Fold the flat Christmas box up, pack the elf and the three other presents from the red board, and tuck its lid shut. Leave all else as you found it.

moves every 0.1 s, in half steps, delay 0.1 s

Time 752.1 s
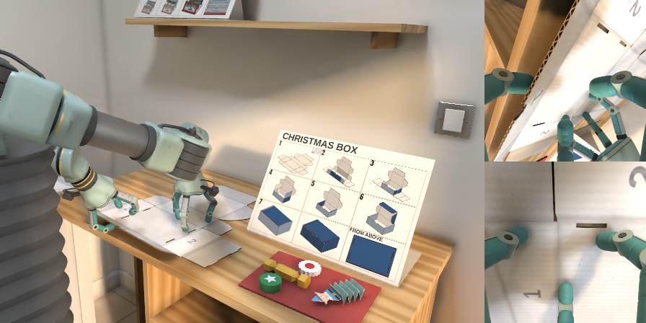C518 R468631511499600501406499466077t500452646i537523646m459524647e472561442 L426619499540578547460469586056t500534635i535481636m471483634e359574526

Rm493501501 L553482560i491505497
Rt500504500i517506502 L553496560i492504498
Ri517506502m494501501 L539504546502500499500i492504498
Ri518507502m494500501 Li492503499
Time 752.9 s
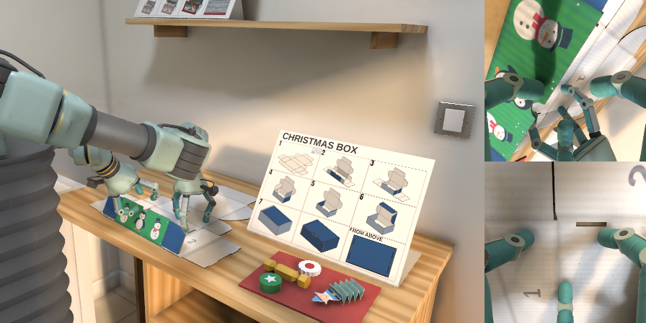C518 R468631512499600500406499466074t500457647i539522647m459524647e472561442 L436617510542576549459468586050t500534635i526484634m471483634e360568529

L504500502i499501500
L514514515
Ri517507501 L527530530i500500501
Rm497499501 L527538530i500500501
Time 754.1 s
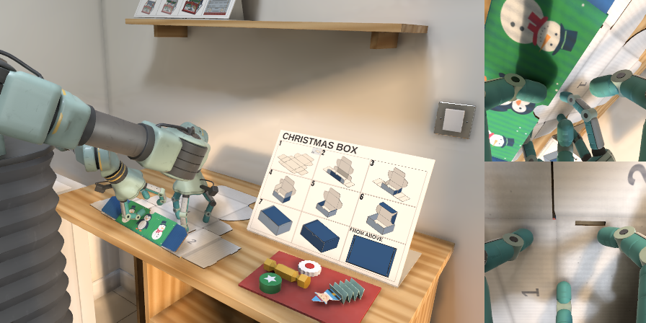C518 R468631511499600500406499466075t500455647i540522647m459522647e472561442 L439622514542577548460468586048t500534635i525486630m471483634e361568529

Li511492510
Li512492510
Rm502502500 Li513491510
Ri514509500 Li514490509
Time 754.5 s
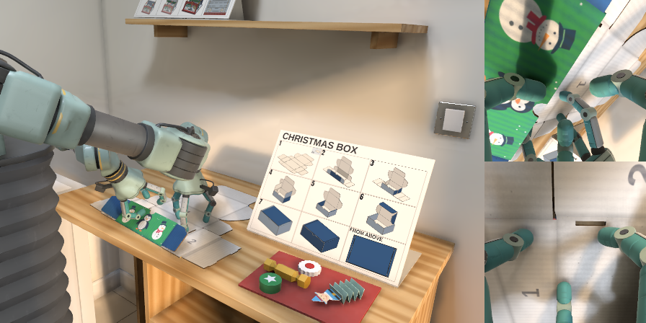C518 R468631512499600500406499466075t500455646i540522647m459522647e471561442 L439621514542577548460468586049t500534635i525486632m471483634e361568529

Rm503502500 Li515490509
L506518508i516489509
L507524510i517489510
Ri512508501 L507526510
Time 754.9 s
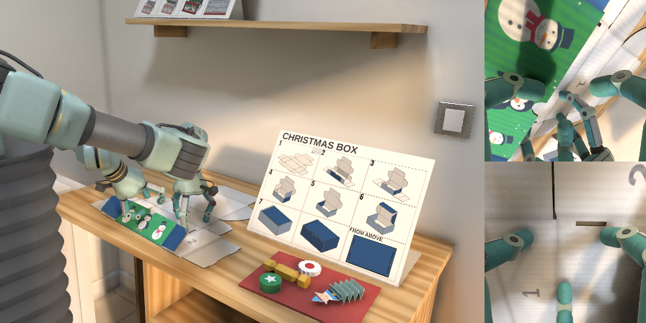C518 R468631512499600500406500466076t500456646i542523646m459523646e472561442 L440621514542577548460468586049t500534635i526485632m471483634e361568529

Ri511508502m504501501 Li517488509
Rt500498501i510508502 Li518488509
Ri509508502 Li518487509
Rm505502501 Li519487509
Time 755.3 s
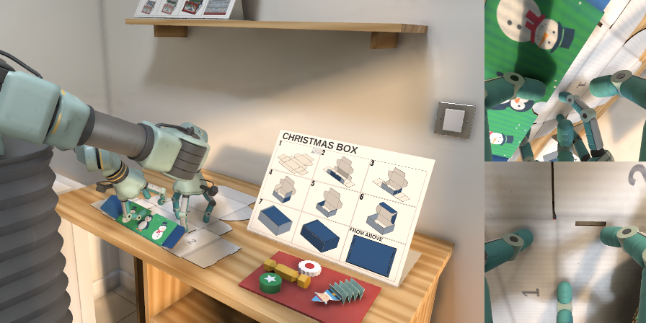C518 R468631511499600501406500466077t500455647i542523647m460522647e472561442 L440622514542577548460468586049t500534635i526486633m471483634e361568529

Ri509508502m505502500
Ri508507502 Li520486509
L502518506
Ri507507502 L487492490i521485508e497500502
Rt500499500m503500500 L468462467502500499500e495496506
Ri506507502 L452456446502502499500i521486507
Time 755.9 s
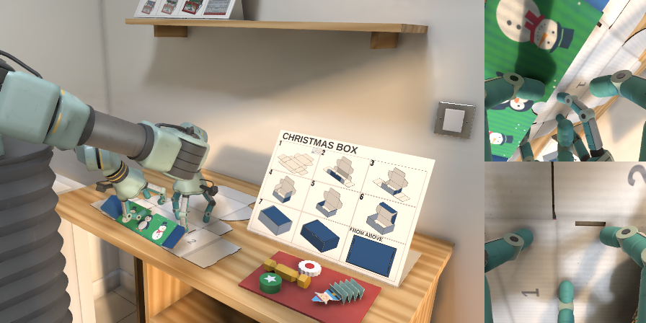C518 R468631511499600500406500466076t500456647i542523647m462524647e472561442 L439620514542577548460468586054t500534635i532480637m471483634e360568529

Rt500498500 L447464440t500501502m499499502
Rt500497500i505505502m502498500 L442474449491494502500i502499501
Ri504505501 L438474464476482505500t500501502i490508500m497498504
Rt500497500m502497500 L444470485461472512500t500503504i488509500m496498505
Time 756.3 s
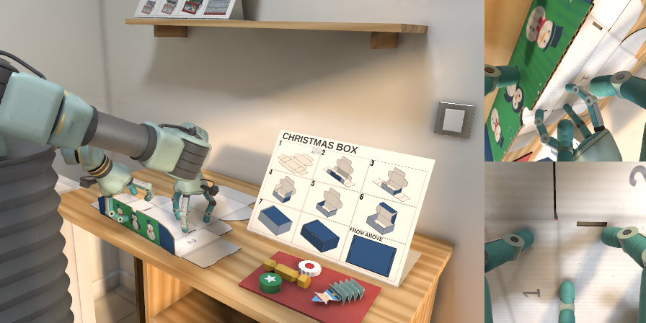C518 R468631512499600500406499466076t500456647i542524647m462525647e472561442 L431615506542577547460469586067t500535636i547470641m470482636e359569529

Ri504504501m502497500 L449472496450464517500t500504504i490508500
L457476502447460522500t500508508i500501505m493496508
Rt500499500i503504502 L458480504445458524500t500504504i499501502m499499503
Ri502504502m502497500 L459482506443462520500t500509504i506497504m493496504
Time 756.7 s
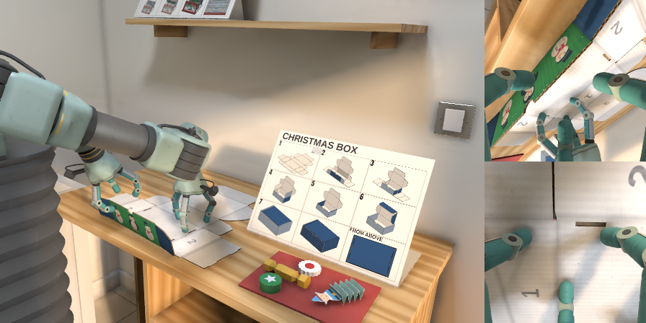C518 R468631511499600500406499466077t500454646i541524646m461524646e472561442 L421611504528590532446487583067t500540642i537479643m464479642e356565533

L459484508439468516500t500503502i501499502m499499502
Rm502497501 L457488510435476504500t500508502i507496502m492496502
Rt500500501i501504502m502496501 L453494510434482492500
L448506514439490476500t500505500
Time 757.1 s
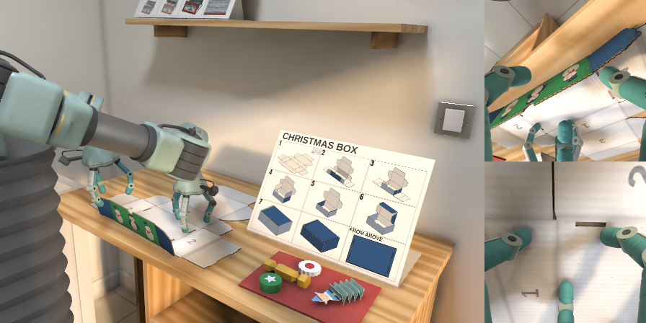C518 R468631511499600500406499465077t500454646i541523646m461524646e472561442 L414609504515599503431508571079t500548647i541476647m459476646e346560538

Ri500503502 L446518518446496461500
L448530521455500446500e316574445
Rt500501500 L452536523464502439500e325570426
Ri499503502m501496500 L457542522474504435500
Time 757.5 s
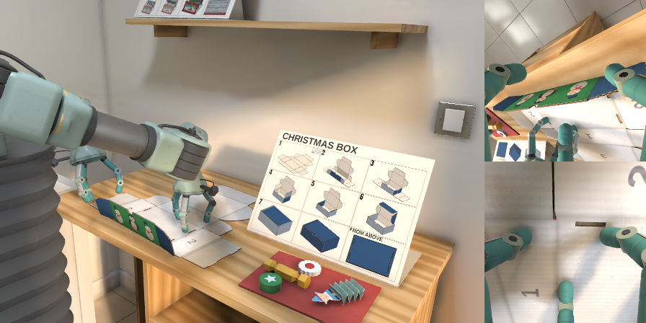C518 R468631511499600500406499465076t500454647i541523647m461523647e472561442 L405611506533590471433544560088t500553647i545474647m455474647e318570535

L461542522481506432500
L472532516490504447500
Ri498503502m501496500
Rt500502500i498502502
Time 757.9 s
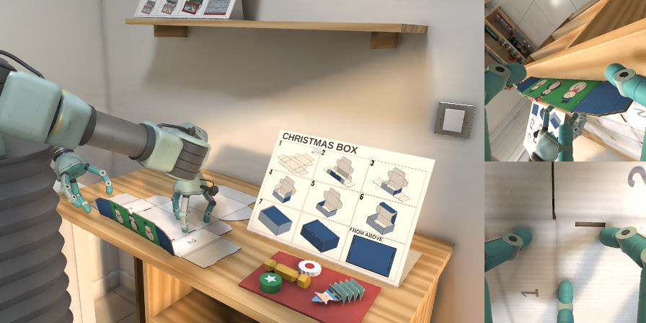C518 R468631511499600500406499465076t500454647i541523647m461523647e472561442 L399617509562567458457573553088t500553647i545474647m455474647e294579521

L503500498500500497500
hold
Rt500502500i498502501
hold
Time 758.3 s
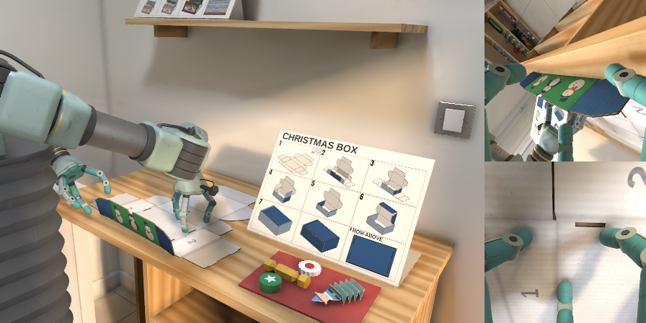C518 R468631511499600500406499465076t500454647i540524647m461522646e472561442 L398618510565563458461575553088t500553647i545474647m455474647e292580519

Ri497501501 L513506500
L528516507
L535514524
L537502542
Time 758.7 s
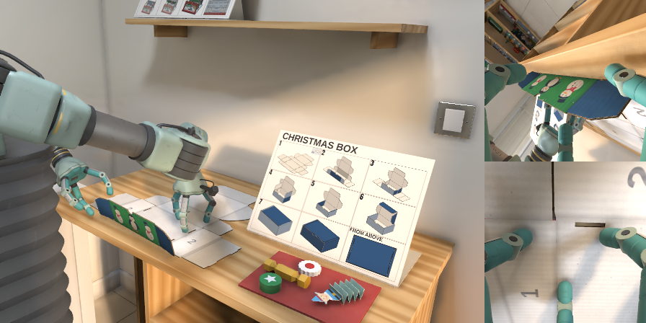C518 R468631511500600500406500465076t500454647i540523647m461522646e472561442 L401619510565563458461575553088t500553647i545474647m455474647e294581519

Rt500503500i496501502 L540488553498500501500
L546480551494500505500
Ri496500501m502497501 L554478545488500507500
Ri496500501 L559476536480500507500
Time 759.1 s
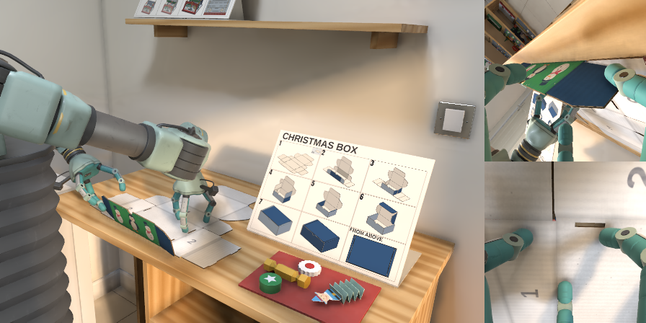C518 R468631511500600500406499465075t500455647i540523647m461522646e472561442 L409618519564563456459576550088t500553647i545474647m455474647e305581524

L565478526474500505500
Ri495500501 L568480514473502500500
L566484495474502492500t500499500
Ri495499501 L561488474478500487500
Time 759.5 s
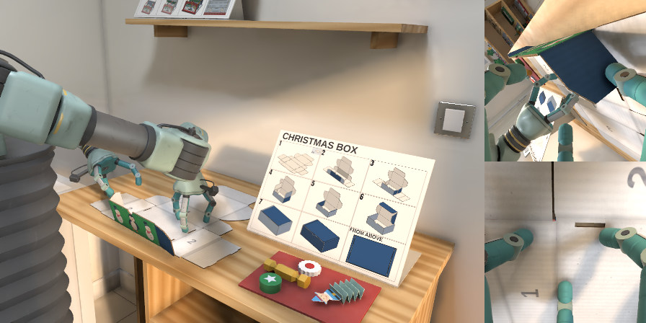C518 R468631511499600500406499465075t500455647i540523647m461522647e472561442 L418615523563557447458582540089t500553647i545474647m455474647e315580527

L547496452481500484500t500498500
L534502439486500485500
Ri494499501 L517508430492500489500
Rm502497500 L506512428
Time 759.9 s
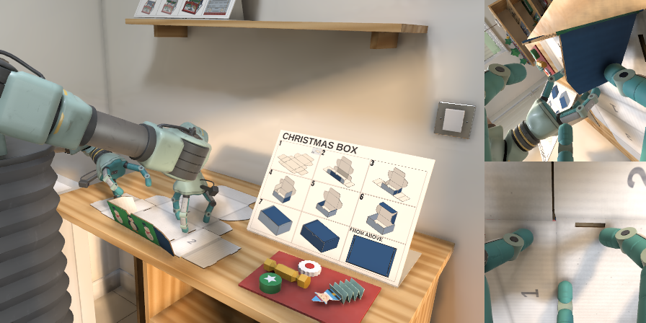C518 R468631511499600500406499465075t500455647i540523647m461522647e472561441 L426614515567546442466589531088t500552647i545474647m455474647e322585524

L499510446
Ri494498500
Rt500502499 L500496517
L500488557502500503500
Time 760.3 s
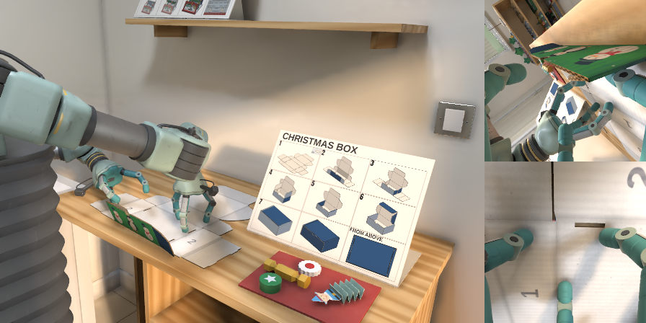C518 R468631511499600500406500465075t500455647i540523646m461522646e472561442 L426615507568544441468590530088t500552647i545474647m455474647e320589520

Ri493498501 L486486585507500510500
Rt500501500 L469488588516500518500t500497500i498501500m502501500
Rm503498501 L462494586526500531500i496502500m504502500
Rt500500501i493498501 L472496589536500541500t500487499i484509498m516509498
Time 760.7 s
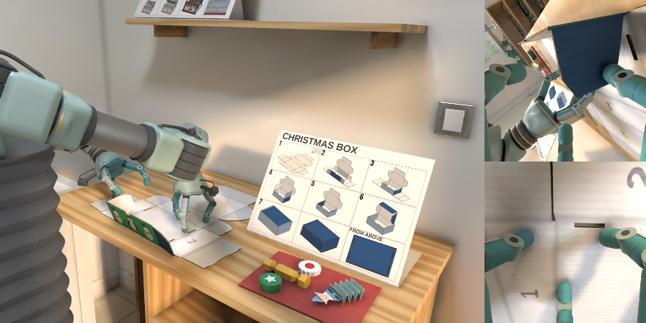C518 R468631511499600500406499466074t500456646i540523646m460522646e472561441 L422614522564554445460584536084t500549647i543475647m456475647e320581527

L500504593540500547500t500495500i496502500m504502500
L530516593544500549500t500494496i495503495m505502496
Rt500499500i492498501 L548526591546498551500t500493492i492505487m508504487
L556530588546498551500t500489488m510506487
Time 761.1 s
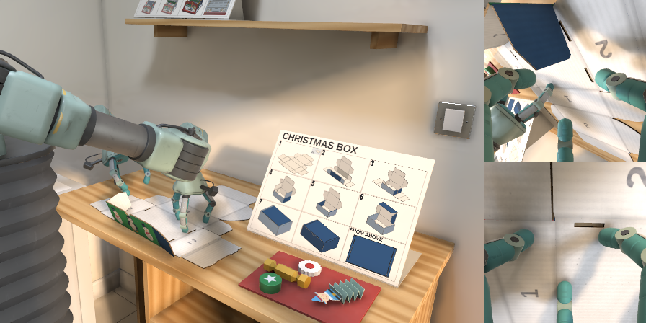C518 R468631511499600500406499466074t500456646i540523646m461522647e472561441 L422616536547578459442563552065t500541644i535480644m465480644e327572534

L556530588546498551500t500488492i496502499m504503499
Rt500499501m504498501 L555530586544500549500t500490496i489506497m511506497
Rt500498501 L541522564533500538500t500504502i498501497m502501497
Rm504499501 L524510535520500523500t500505499i501499496m499499496
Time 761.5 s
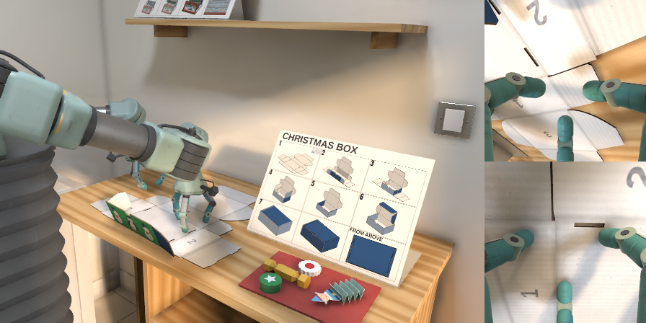C518 R468631511499600500406499466074t500456646i540523647m461522647e472561441 L431622552522596481428529564037t500527635i523487635m477486635e351562536

Ri491497501 Lt500502497i503498498m497499498
Rm504499500 Li502499500m498499500
Rt500497501
hold
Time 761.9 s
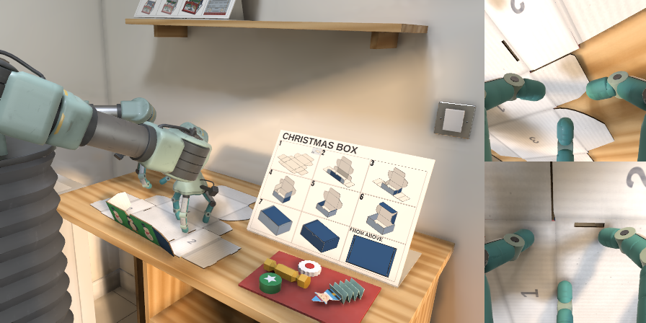C518 R468631511499600500406499466074t500456647i540523647m461522647e472561441 L432623555515598487427520565044t500531633i526485633m474485633e360559534

Rt500497500
Ri491497500 L503502498
L505502496
Rt500497500
L503500498
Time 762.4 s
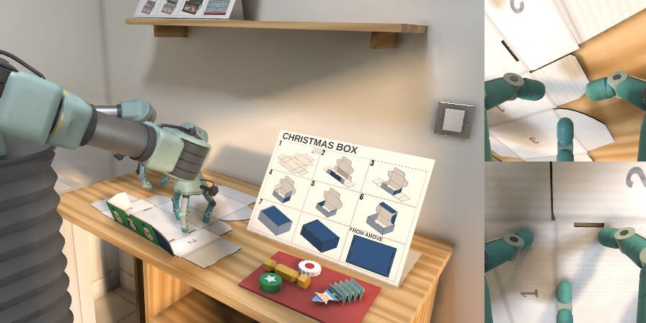C518 R468631511499600500406499466074t500455646i540523647m461522647e472561442 L433623555516598487427520565044t500530632i526485633m474485633e360559534

hold
Ri490497500m505500500
Rt500497501
L502506499
L502530499
Rm505501500 L504552499
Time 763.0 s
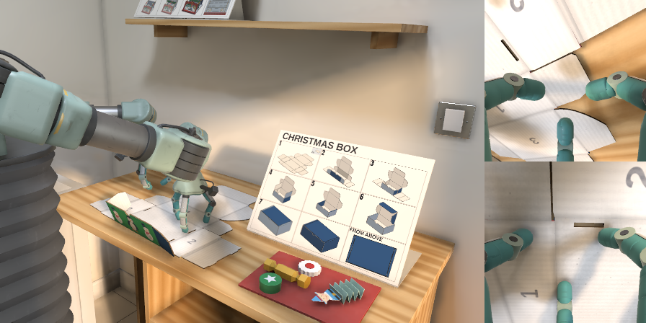C518 R468631511499600500406499466075t500455647i540523647m461522647e472561442 L433624555516598487427520565044t500530632i526485633m474485633e361559534

L504560499
L506548498
L508528491
L512512489
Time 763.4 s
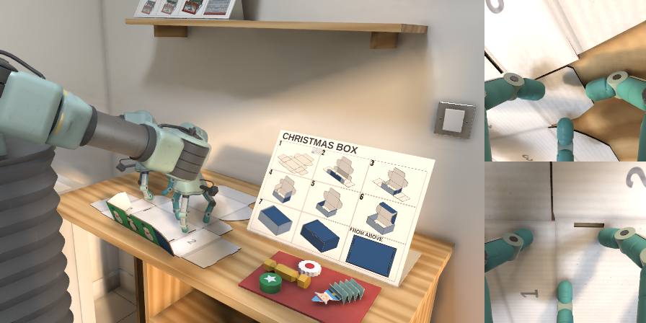C518 R468631511500600500406499466074t500455647i540523647m461522646e472561442 L434634555515598487427520565044t500530632i526485633m474485633e364563530

L515502486
L513502488
L512502489
Ri489497500 L510498490499502498500t500498502
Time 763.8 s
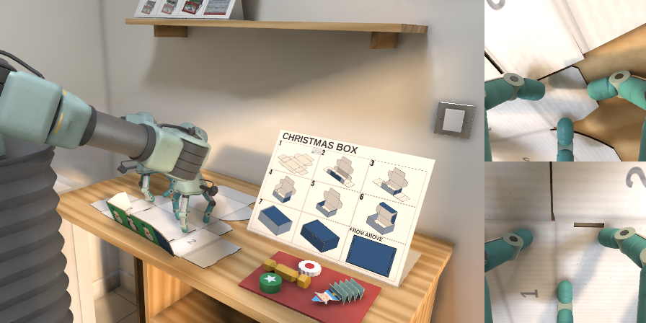C518 R468631511500600500406500466074t500455647i540523647m461522646e472561442 L435634554515598488426520565045t500532632i526485633m474485633e365563529

L510488490
Rm504501501 L510478490t500496501
L512470489500500497500
L513466488501500494500t500493498
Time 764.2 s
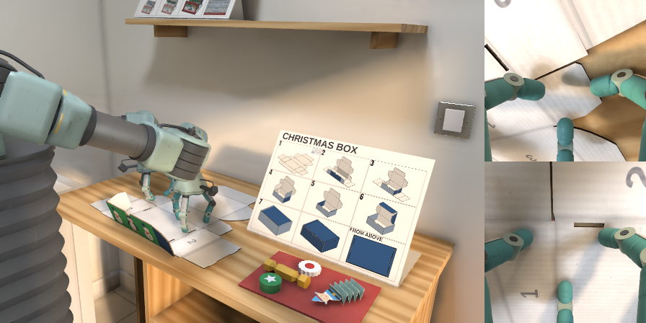C518 R468631511500600500406500466074t500455647i540523647m461522646e472561442 L435632554515598487427520565047t500535635i526485633m474485633e365563530

Rt500497500 L515466486501500492500t500492497
L517466482501502484500t500491496
Rm504502500 L523462478498502471500t500489496
L527458470496504461500t500489496
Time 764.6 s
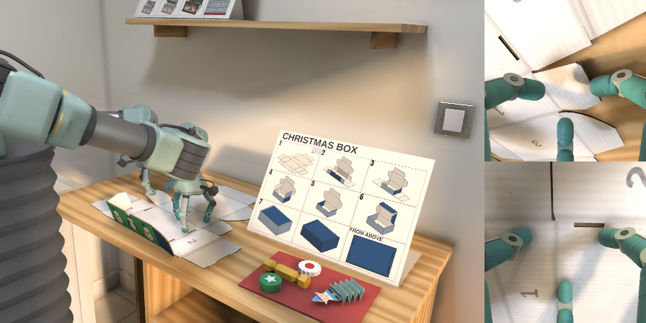C518 R468631511499600500406499466075t500454647i540523647m461522647e472561441 L436627553520597489428522566047t500535635i526485633m474485633e362562532

L532458463489504456500t500489496
Rt500499501m503502501 L538464457481506454500t500489496
Ri488497499 L542478453473508458500
L542490453472508463500t500498502
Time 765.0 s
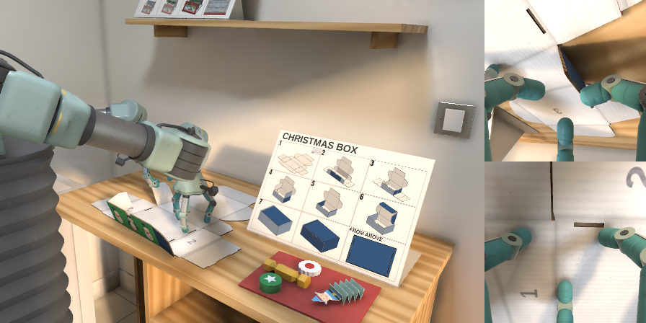C518 R468631511500600500406499466075t500454647i539523647m462522646e472561441 L442619549543589483437542565039t500522627i526485633m474485633e352565534

Rt500499500 L545500454474508469500t500503505
Rt500499500i492497500m502502501 L547508452479506476500t500505505
Rt500499500i495498500 L548516454t500506503
Ri496498501 L545528456t500506502
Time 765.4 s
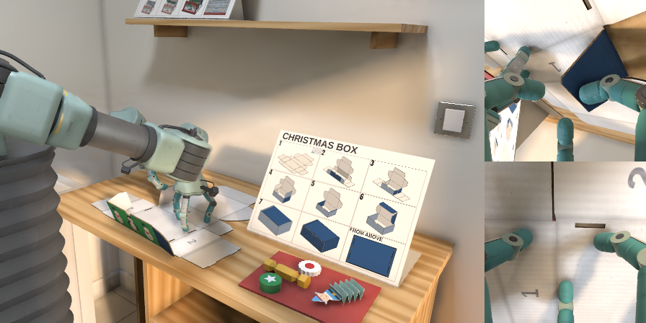C518 R468631511499600501406500466071t500455646i534521646m462523646e473561441 L451619539556576468450562560041t500526632i526485633m474485633e354572529

Ri497499501 L541542462t500505502
Ri498499501m501501501 L534546469t500504501
Ri499499502 L521534482
Rt500500501i500499502 L506510495
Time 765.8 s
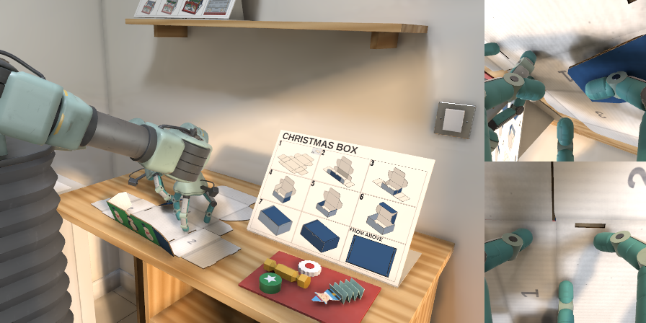C518 R468631511499600501406500466071t500455646i534521646m462523646e473561441 L456625534557576468450563560044t500531633i526485633m474485633e358574526

Ri502499502 L487480510
Ri503500502 L474462522t500501500
Ri504500502m500501501 L462452536
Ri505500502 L448450544500500503500
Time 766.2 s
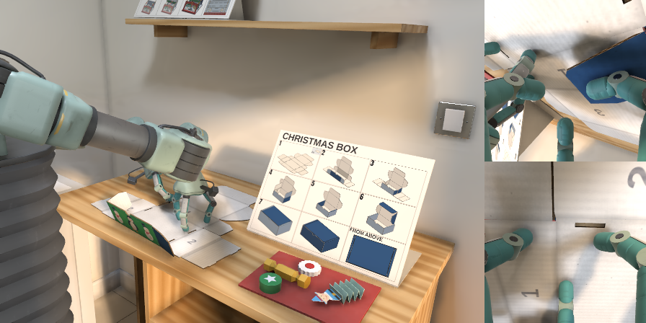C518 R468631511500600501406500467071t500455647i534521646m462523647e472561441 L454622536557576468450562560045t500531633i526485633m474485633e357574526

Ri506501502 L422444553503498510500t500499500
Ri507501502m499500501 L398440557507498520500
Ri508501502 L373458558513498530500
Ri508501502 L363486550514498539500
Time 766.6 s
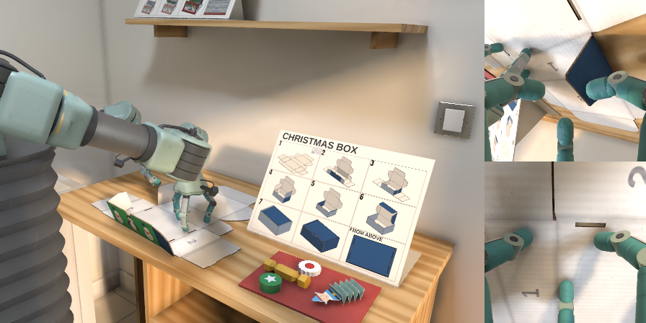C518 R468631511500600501406500467071t500455647i534521646m463523647e473561441 L440613545552580471445557561044t500531633i526485633m474485633e348569533

Ri509502502m498500501 L354522532516496545500
Rt500500499i510502502m497500501 L353544518518496547500
L352560503518496547500
Ri511503502m496500501 L369558498516496541500
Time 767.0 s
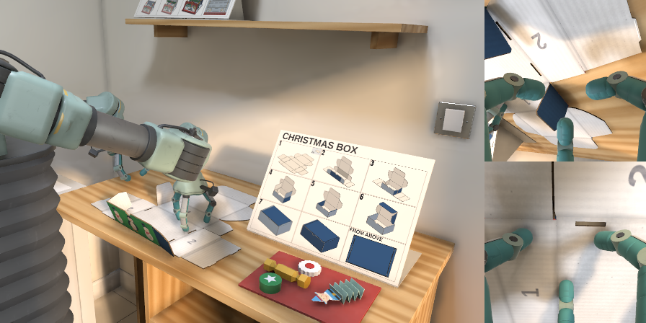C518 R468631511500600501406500466071t500454647i535521646m463522646e472561441 L415617551531593481432535564044t500531633i526485633m474485633e333563539

Rt500501500i511503502 L415538496510498527500
Ri512504502m495501501 L460518497
Ri513504502m494501501
Ri513505502m493501501
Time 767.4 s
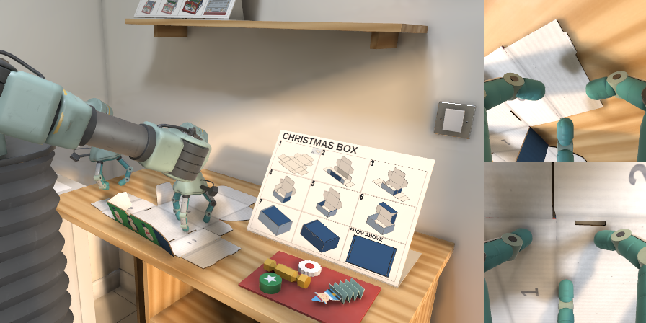C518 R468631511499600500406499466070t500454646i536521646m464522646e472561441 L400624551517598487427521565044t500531633i526485633m474485633e324562539

Ri514505502
Rt500501501i515505502m492501501 L502504499
Ri515506502 L503528498
Rt500501501i516506502m491501501 L504548499
Ri517506502 L506558498501502502500
